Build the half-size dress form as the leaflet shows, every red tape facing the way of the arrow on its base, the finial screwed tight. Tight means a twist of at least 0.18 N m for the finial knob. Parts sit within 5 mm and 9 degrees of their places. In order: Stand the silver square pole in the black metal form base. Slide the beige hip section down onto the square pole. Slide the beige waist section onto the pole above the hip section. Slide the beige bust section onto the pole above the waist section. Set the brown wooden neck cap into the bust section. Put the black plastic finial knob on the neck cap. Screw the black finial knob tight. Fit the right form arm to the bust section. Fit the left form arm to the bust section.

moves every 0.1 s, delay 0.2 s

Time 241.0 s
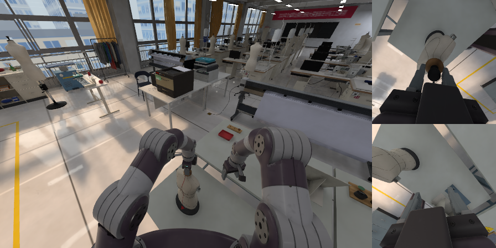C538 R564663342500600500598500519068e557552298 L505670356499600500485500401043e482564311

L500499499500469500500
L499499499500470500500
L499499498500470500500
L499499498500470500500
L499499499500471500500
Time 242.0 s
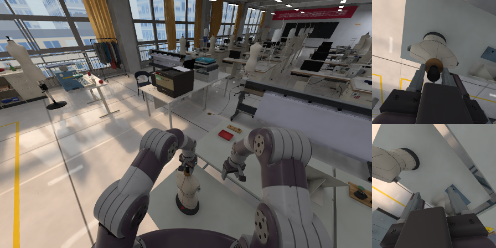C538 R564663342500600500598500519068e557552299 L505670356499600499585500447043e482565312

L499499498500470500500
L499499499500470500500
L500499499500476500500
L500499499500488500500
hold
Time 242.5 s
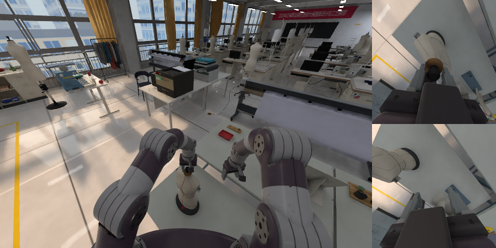C538 R564663342500600500598500519068e557552299 L505670356499600499600501501043e482565312

hold
hold
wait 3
L499499498500500500497
L499499498500500500497
L499499499500500499497
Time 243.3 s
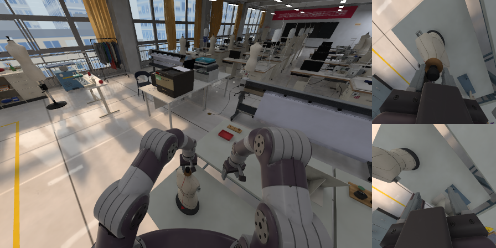C538 R564663342500600500598500519068e557552299 L505670356499600499600501507042e483565312

hold
L499499499500500500497
hold
L499499499500500500497
hold
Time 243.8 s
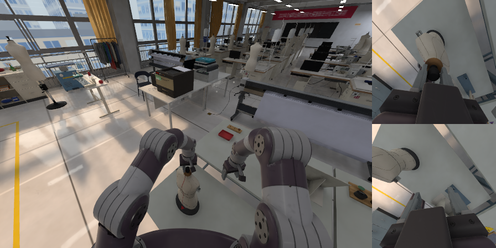C538 R564663342500600500598500519068e557552299 L505670356499600499600501507034e482565312

L499500498501500500497
hold
L499500499500500500497
hold
L499499499500500500497
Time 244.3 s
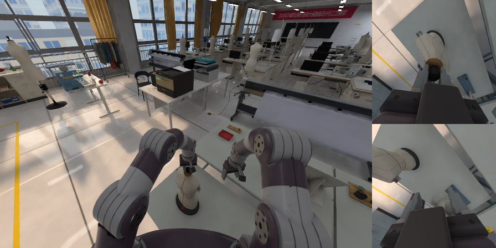C538 R564663342500600500598500519068e557552299 L505670356499600500600501507029e482565311

L499499499500500500497
L500499499500500500497
L500499498500500500497
L499499498500500500497
L499499499500500500497
L499499499500500500497
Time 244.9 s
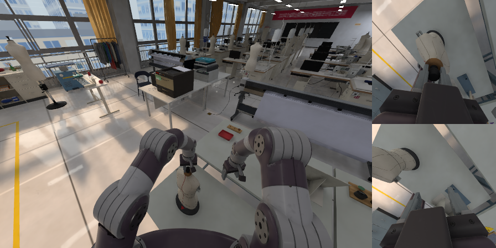C538 R564663342500600500598500519068e557552298 L505670356499600499600501507028e482565311

L499499499500500500497
L499499499500500500497
L499499499500500500497
L499499498500500500497
L499499498500500500497
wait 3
L499499499500500500497
L499499499500500500497
L499499499500500500497
hold
L499499499500500500497
L499499499500507500500
L499500499500523500497
L500500499500535500497
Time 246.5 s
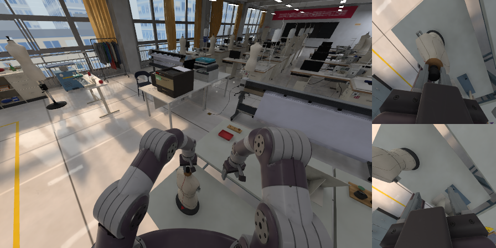C538 R564663342500600500598500519068e557552298 L505670356499600499600501505028e482565311

L500500499500539500500
L499499499500539500497
L499499499500538500497
L499499499500538500497
L499499498500539500497
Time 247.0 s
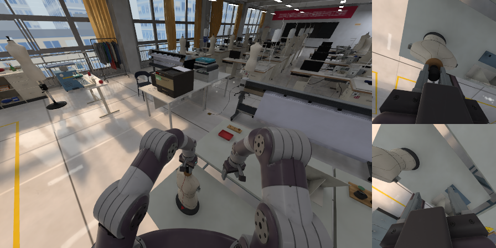C538 R564663342500600500598500519068e557552299 L505670357499600500581501442028e482565312

L499499498500539500497
L499499499500538500500
L499499499500539500500
L499499499500539500500
L500499499500539500500
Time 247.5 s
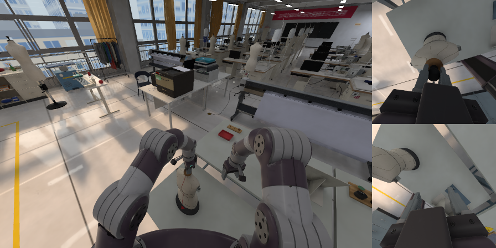C538 R564663342500600500598500519068e557552299 L505670356499600500521500402028e482565311

L500499498500539500500
L499499498500538500500
L499499499500538500500
L499499499500538500500
L499499498500539500500
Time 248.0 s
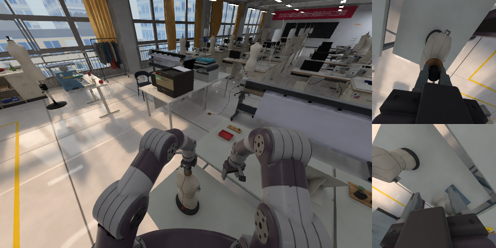C538 R564663342500600500598500519068e557552298 L505670356499600501449500414028e482564311

L499499498500539500500
L499499499500539500500
L499499499500539500500
L499499499500531500500
L499499499500515500500
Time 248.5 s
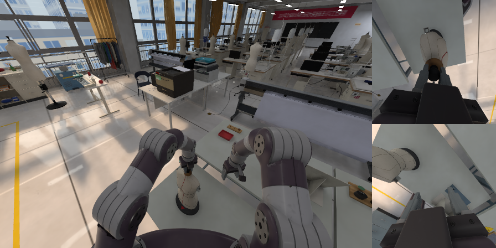C538 R564663342500600500598500519068e557552299 L505670356500600501404500472028e482564311

L500499499500504500500
hold
L499499498
L499499498500500500515
hold
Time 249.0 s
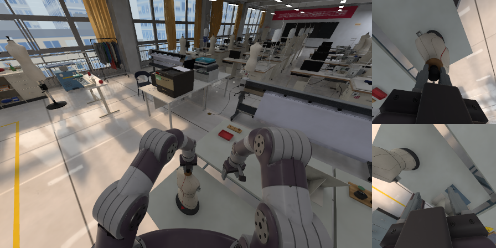C538 R564663342500600500598500519068e557552299 L505670356500600500400500493028e482565311

hold
hold
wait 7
L499499499500500500497
L499499499500500500497
hold
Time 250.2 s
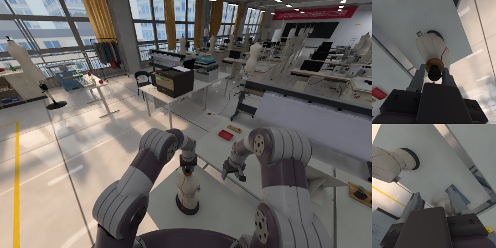C538 R564663342500600500598500519068e557552299 L505670356500600500400500493043e482564311

L499500499500500500497
hold
L499499499500500499497
hold
L499499498500500500497
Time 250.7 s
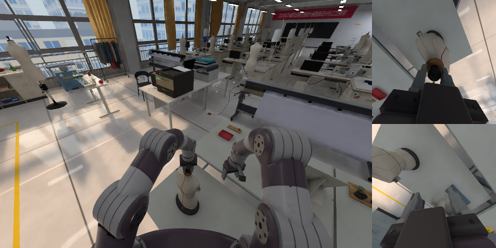C538 R564663342500600500598500519068e557552299 L505670356500600500400500493034e482565311

hold
L499499499500500500497
hold
L500499499500500500497
hold
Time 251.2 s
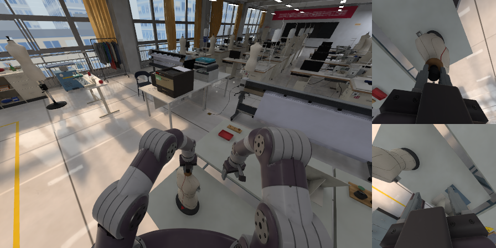C538 R564663342500600500598500519068e557552299 L505670356500600500400500493029e482565311

L499499499501500500497
L499499499501500500497
L499499498500500500497
L499499499500500500497
L499499499500500500497
L499499499500500500497
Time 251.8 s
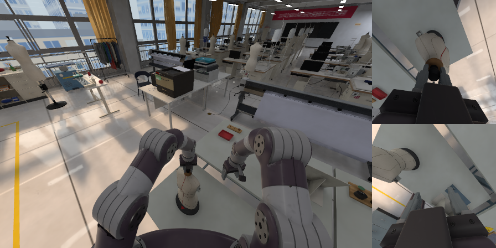C538 R564663342500600500598500519068e557552299 L505670356500600500400500493028e482564311

L499499499500500500497
L499499498500500500497
L499499498500500500497
hold
L499499499500500500497
L499499499500500500497
L499499499500500500497
L499499499500500500497
L500499499500500500497
L500499499500500500497
L499499499500500500497
L499499498500500500497
hold
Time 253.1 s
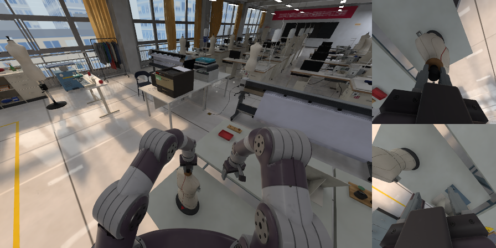C538 R564663342500600500598500519068e557552298 L505670356500600500400500493028e482565311

L499499499500500500516
hold
hold
hold
hold
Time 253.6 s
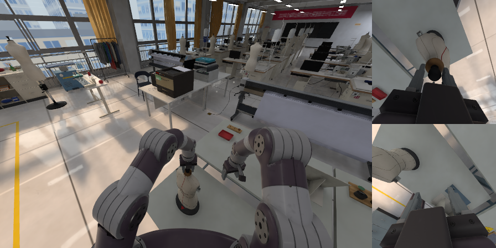C538 R564663342500600500598500519068e557552299 L505670356500600500400500493044e482565311

hold
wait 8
L499499499500494500500
L499499499500482500500
L499499499500473500500
L499499499500470500500
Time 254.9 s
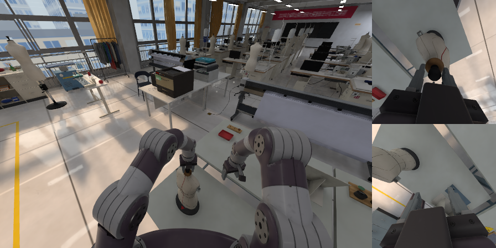C538 R564663342500600500598500519068e557552299 L505670356500600500401500489044e482565311

L500499499500470500500
L500500499500470500500
L499500498500471500500
L499499498500470500500
L499499499500470500500
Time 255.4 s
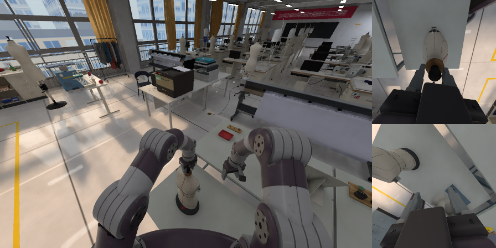C538 R564663342500600500598500519068e557552299 L505670356500600500421500439044e482565311

L499499499500470500500
L499499499500470500500
L499499499500470499500
L499499499500470499500
L499499498500470500500
